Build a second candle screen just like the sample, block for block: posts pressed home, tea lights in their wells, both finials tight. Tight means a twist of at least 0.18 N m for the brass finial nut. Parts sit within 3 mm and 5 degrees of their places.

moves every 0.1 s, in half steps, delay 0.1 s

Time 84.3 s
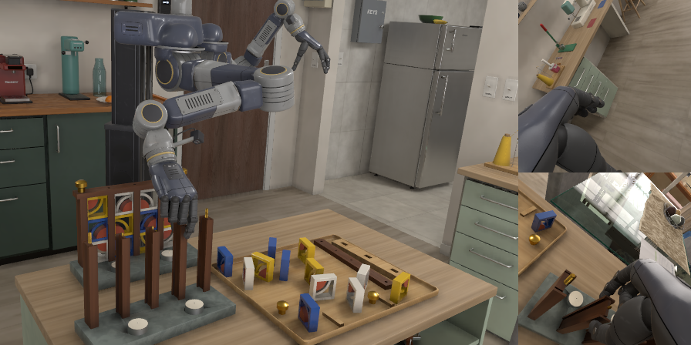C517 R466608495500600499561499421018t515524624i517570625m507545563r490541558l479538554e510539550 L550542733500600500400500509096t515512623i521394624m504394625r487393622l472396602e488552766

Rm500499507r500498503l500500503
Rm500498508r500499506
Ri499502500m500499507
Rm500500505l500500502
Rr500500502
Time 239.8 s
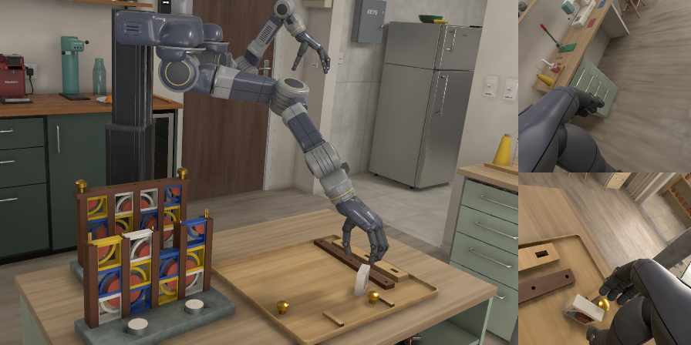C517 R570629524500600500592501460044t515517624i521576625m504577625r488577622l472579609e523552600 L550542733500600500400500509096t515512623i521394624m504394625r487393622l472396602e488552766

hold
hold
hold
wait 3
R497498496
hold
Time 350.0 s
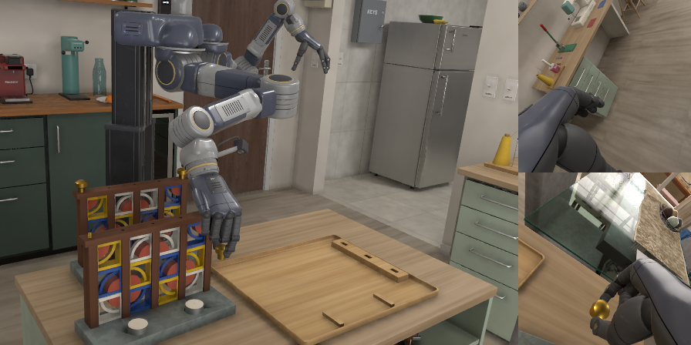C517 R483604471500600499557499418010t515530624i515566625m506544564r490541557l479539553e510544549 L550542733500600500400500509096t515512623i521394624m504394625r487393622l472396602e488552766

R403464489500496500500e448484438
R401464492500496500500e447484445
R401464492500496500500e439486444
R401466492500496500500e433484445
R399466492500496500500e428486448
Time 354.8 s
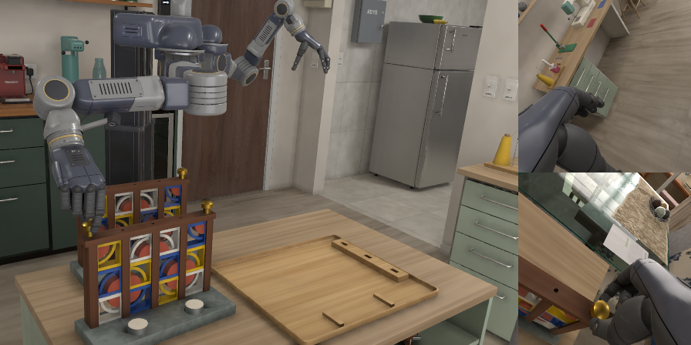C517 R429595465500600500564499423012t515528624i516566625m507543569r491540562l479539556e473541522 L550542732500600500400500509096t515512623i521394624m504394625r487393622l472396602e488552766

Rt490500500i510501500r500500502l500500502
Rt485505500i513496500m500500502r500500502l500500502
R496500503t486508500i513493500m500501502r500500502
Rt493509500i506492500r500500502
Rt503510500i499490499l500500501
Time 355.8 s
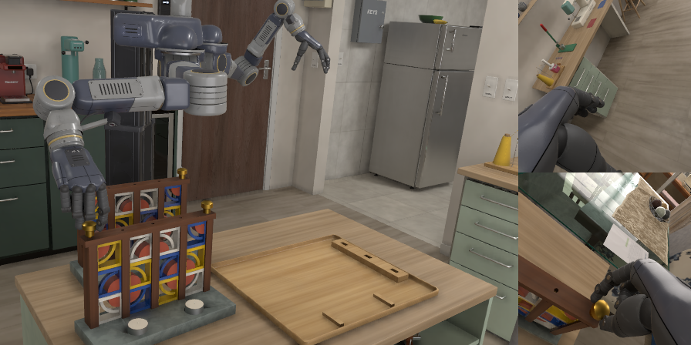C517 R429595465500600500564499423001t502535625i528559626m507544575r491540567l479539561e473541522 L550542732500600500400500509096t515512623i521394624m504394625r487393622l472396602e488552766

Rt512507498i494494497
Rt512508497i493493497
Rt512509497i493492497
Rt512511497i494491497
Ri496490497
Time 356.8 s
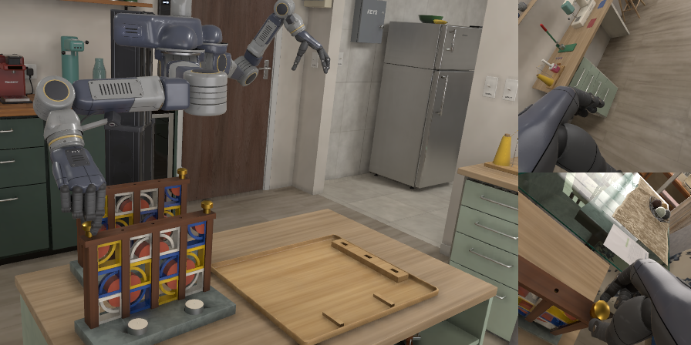C517 R429595465500600500564499423016t516526624i515569625m507544575r491540568l480539561e473541522 L550542732500600500400500509096t515512623i521394624m504394625r487393622l472396602e488552766

Rt486503500i513497500
Rt484507500i515493500
Rt489509500i510492500
Rt498510500i502491499
Rt506512499i495489498
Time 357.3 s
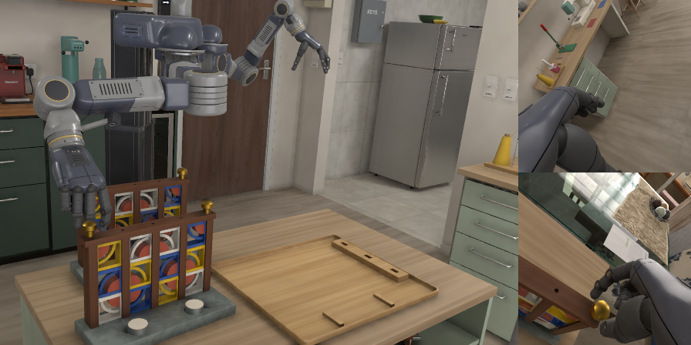C517 R429595465500600500564499423004t499533625i532561625m507544575r491540568l480539561e473541522 L550542732500600500400500509096t515512623i521394624m504394625r487393622l472396602e488552766

Rt509512499i493488497
Rt510507500i495493498
Rt510506499
Rt511506499i495494497
Rt512507498i494494497
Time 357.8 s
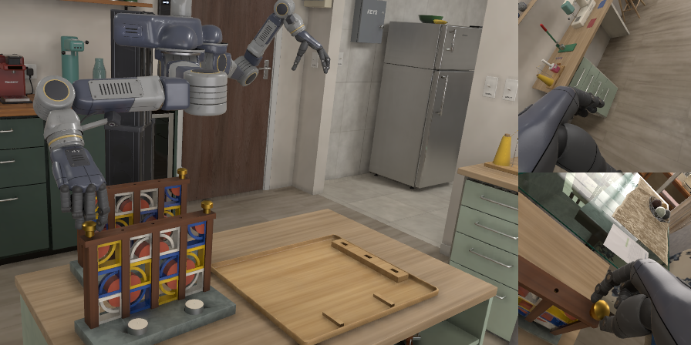C517 R429595465500600500564499423002t502535625i528559625m507544575r491540568l480539561e473541522 L550542732500600500400500509096t515512623i521394624m504394625r487393622l472396602e488552766

Rt512507498i493494497
Rt513509497i493493497
Rt512510497i493492497
Rt512511497
Rt510512496i497490497
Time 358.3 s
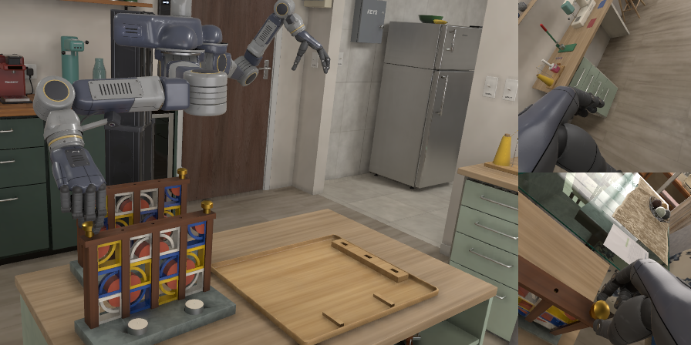C517 R429595465500600500564499423010t513529625i517565625m507544575r491540568l480539561e473541522 L550542732500600500400500509096t515512623i521394624m504394625r487393622l472396602e488552766

Rt504499499i497502500
Rt502496499i498505500
Ri500505500
Rt495498500i505503500
Rt488501500i511499500
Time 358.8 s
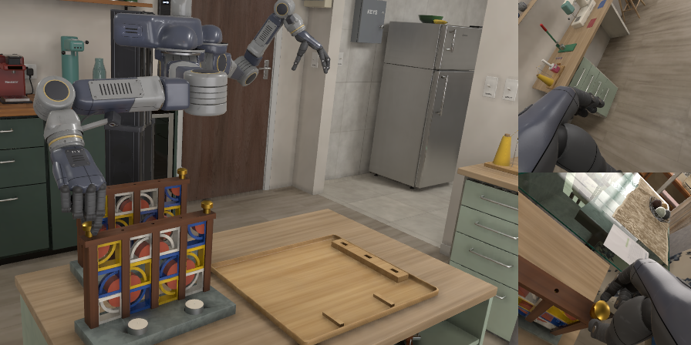C517 R429595465500600500564499423016t516525624i516569625m507544575r491540568l480539561e473541522 L550542732500600500400500509096t515512623i521394624m504394625r487393622l472396602e488552766

Rt484506500i515494500
Rt486508500i513493500
Rt495509500i506492499
Rt504511499i498490498
Rt509512499i493488497
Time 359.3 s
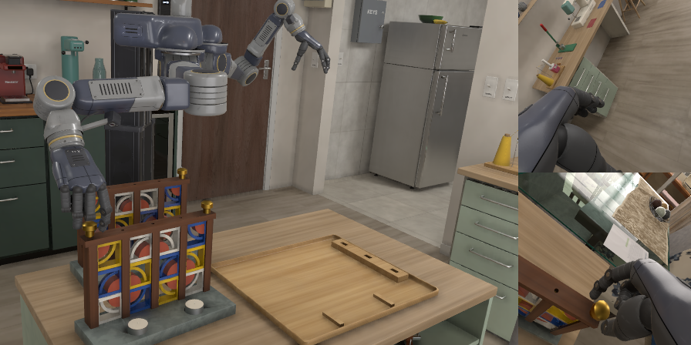C517 R429595465500600500564499423002t500535624i531560625m507544575r491540568l480539561e473541522 L550542732500600500400500509096t515512623i521394624m504394625r487393622l472396602e488552766

Rt510508500
Rt510506500i495493498
Rt510506499i495494498
Rt511506498i494494497
Rt512507498i494494497
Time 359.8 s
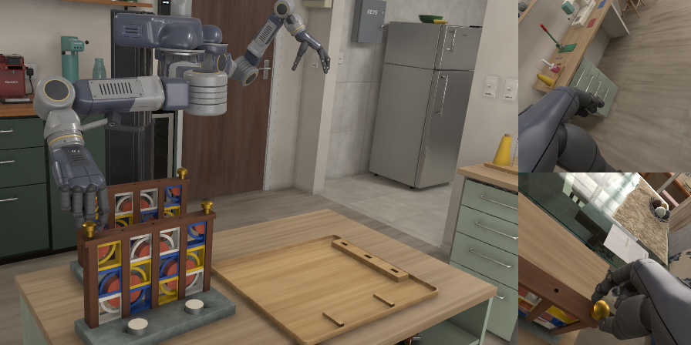C517 R429595465500600500564499423003t503534625i527560625m507544575r491540568l480539561e473541522 L550542732500600500400500509096t515512623i521394624m504394625r487393622l472396602e488552766

Rt512508497i493493497
Rt512510497i493492497
Rt511511497i494491497
Rt510512497
Rt505500499i497501500
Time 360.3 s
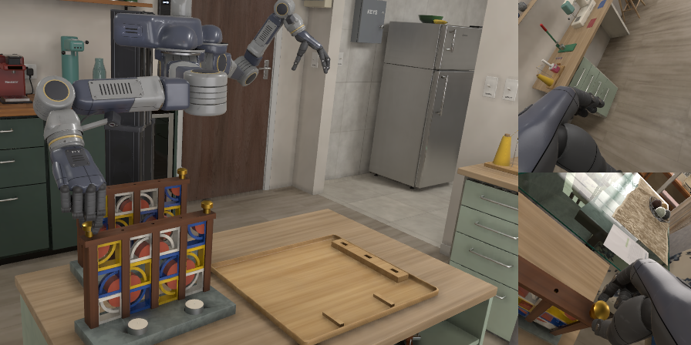C517 R429595465501600500564499423010t513529625i517564625m507544575r491540568l480539561e473541522 L550542732500600500400500509096t515512623i521394624m504394625r487393622l472396602e488552766

Rt503498499i498504500
Rt502496499i499505500
Rt498497500i503504500
Rt491499500i509501500
Rt485504500i514496500
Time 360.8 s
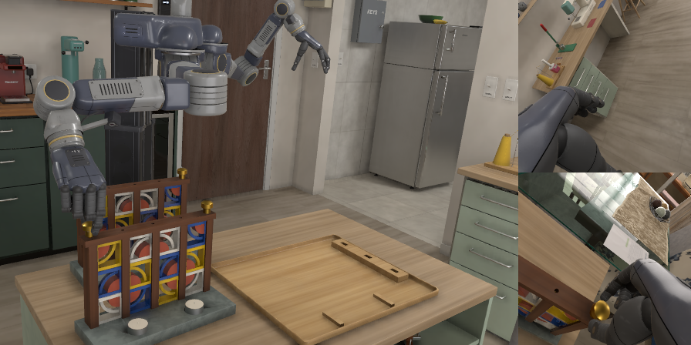C517 R429595465500600500564499423017t514525624i518570626m507544575r491540568l480539561e473541522 L550542732500600500400500509096t515512623i521394624m504394625r487393622l472396602e488552766

Rt484508500i514493500
Rt491509500i509492499
Rt500510500i501491499
Rt508512499i495489498
Rt509511499i493489497
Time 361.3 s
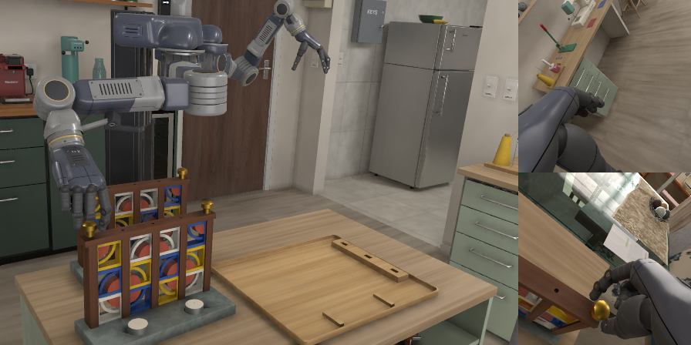C517 R429595465500600500564499423002t500535625i531559625m507544575r491540568l480539561e473541522 L550542732500600500400500509096t515512623i521394624m504394625r487393622l472396602e488552766

Rt510507500i495493498
Rt510506499i495493497
Rt511506498i494494497
Rt512507498i494494497
Rt512508497i493493497
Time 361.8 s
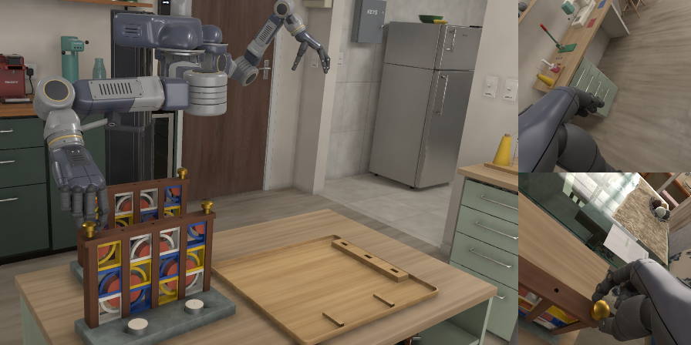C517 R429595465500600500564499423005t504532625i525561625m507544575r491540568l480539561e473541522 L550542732500600500400500509096t515512623i521394624m504394625r487393622l472396602e488552766

Rt512509497i493492497
Rt512510497i494491497
Rt511512497i495490497
Ri498490497
Rt504499500i498503500
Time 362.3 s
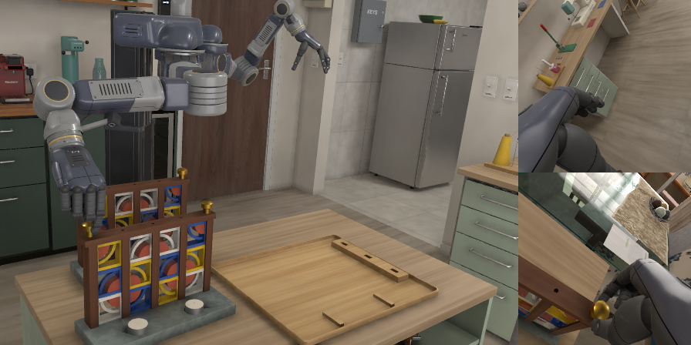C517 R429595465501600500564499423011t514529625i516564625m507544575r491540568l480539561e473541522 L550542732500600500400500509096t515512623i521394624m504394625r487393622l472396602e488552766

Rt502496499i499505500
Rt500496499i500505500
Rt494498500i506503500
Rt487502500i513498500
Rt484507500i516494500
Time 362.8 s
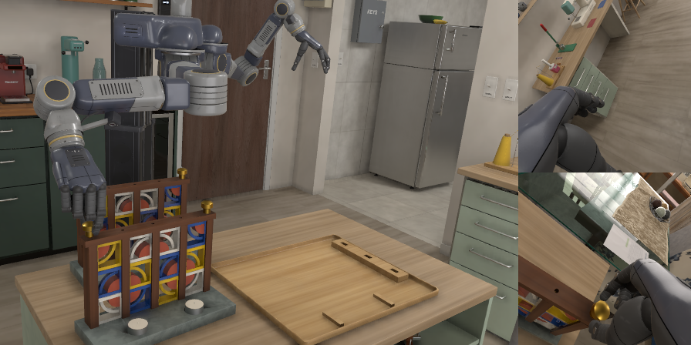C517 R429595465500600500564499423016t510525625i521569626m507544575r491540568l480539561e473541522 L550542732500600500400500509096t515512623i521394624m504394625r487393622l472396602e488552766

Rt488509500i512492500
Rt496510500i503491499
Rt505511499i496489498
Rt509512499i493488497
Rt511507499i495493498
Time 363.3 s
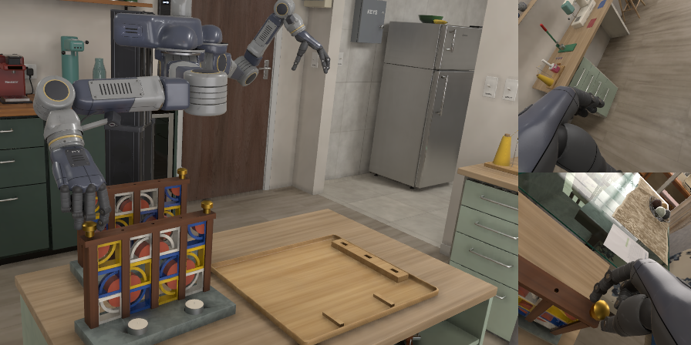C517 R429595465500600500564499423000t501536624i529558625m507544575r491540568l480539561e473541522 L550542732500600500400500509096t515512623i521394624m504394625r487393622l472396602e488552766

Ri495494498
Rt511505499i495494497
Rt511506498i494494497
Rt512507498i494493497
Rt512508497i493493497
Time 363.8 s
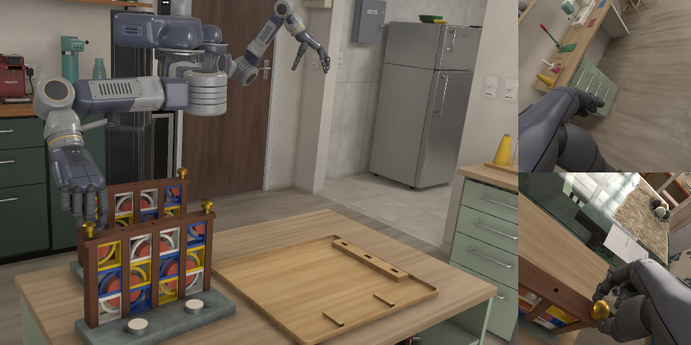C517 R429595465500600500564499423005t505532625i525561625m507544575r491540568l480539561e473541522 L550542732500600500400500509096t515512623i521394624m504394625r487393622l472396602e488552766

Rt512510497i493492497
Rt511511497i494491497
Rt510512497
Rt505500500i498502500
Rt503497499i498504500
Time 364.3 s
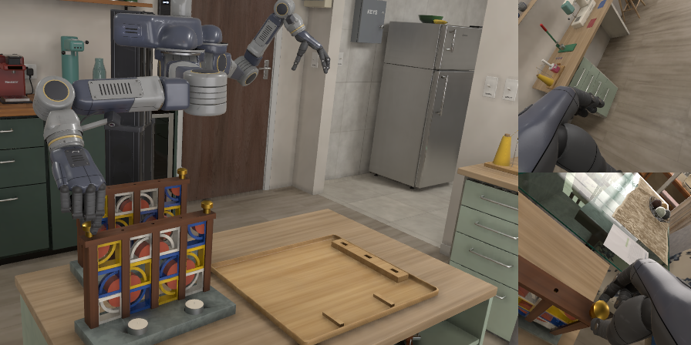C517 R429595465500600500564499423010t514529625i515565625m507544575r491540568l480539561e473541522 L550542732500600500400500509096t515512623i521394624m504394625r487393622l472396602e488552766

Rt502496499i499505500
Rt496497500i503503500
R498500500t489500500i510500500
Rt484505500i515495500
Rt485508500i514493500
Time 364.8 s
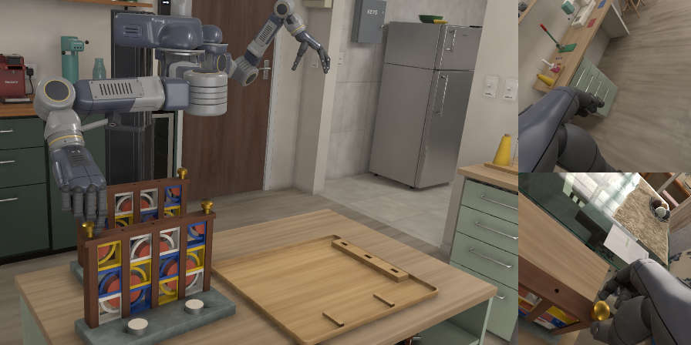C517 R429595465500600500564499423016t509526625i521569626m507544575r491540568l480539561e473541522 L550542732500600500400500509096t515512623i521394624m504394625r487393622l472396602e488552766

Rt493509500i507492499
Rt502511499i499490498
Rt509512498i494488497
Rt511508499i494491498
Ri495493498
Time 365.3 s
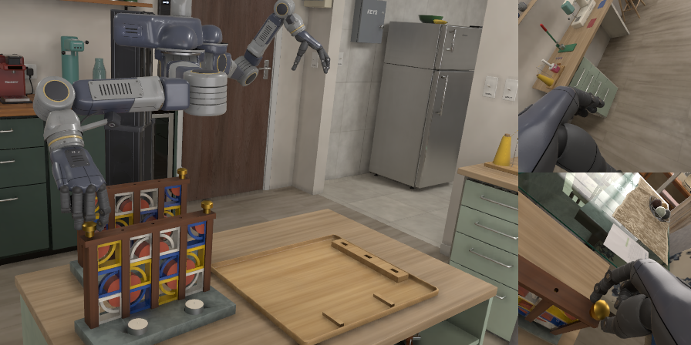C517 R429595465500600500564499423000t501536624i529558625m507544575r491540568l480539561e473541522 L550542732500600500400500509096t515512623i521394624m504394625r487393622l472396602e488552766

Rt510506500i495494498
Rt511507499i495494497
Rt512507498i494494497
Rt512508497i493493497
Rt513509497i493492497
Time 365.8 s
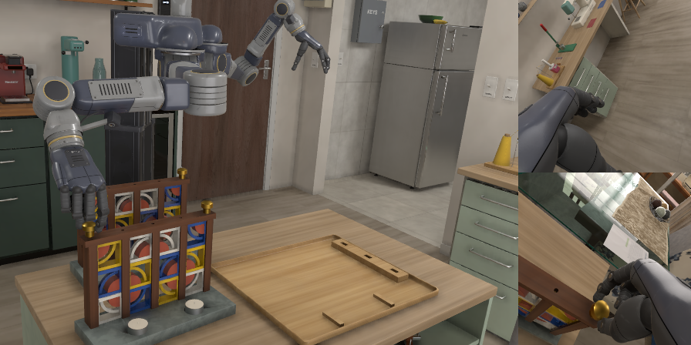C517 R429595465501600500564499423007t506531625i523562625m507544575r491540568l480539561e473541522 L550542732500600500400500509096t515512623i521394624m504394625r487393622l472396602e488552766

Rt512511497i494491497
Rt511512497i496491497
Rt506501499i496501500
Rt504498499i498503500
Rt503496499i499505500
